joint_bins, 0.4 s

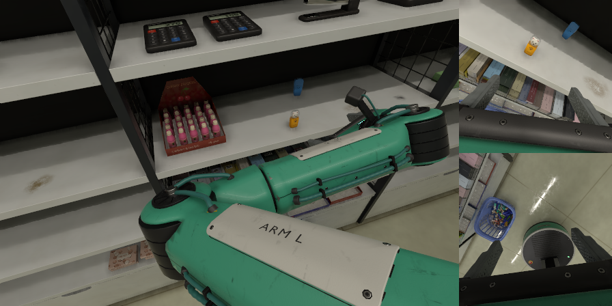R joints 90 9 -72 79 -93 108 -110, 613 29 1049, 0 0 -100, 0 -100 0, 110. L joints 10 64 -24 129 6 -92 -76, 522 478 875, 60 57 -56, 78 -55 28, 110. Torso joints 579. Camera 29 471 1234, 61 39 -69, 48 -88 -7

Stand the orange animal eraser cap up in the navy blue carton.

127 128 128 128 127 127 128 255 96 120 144 131 93 136 89 255 130
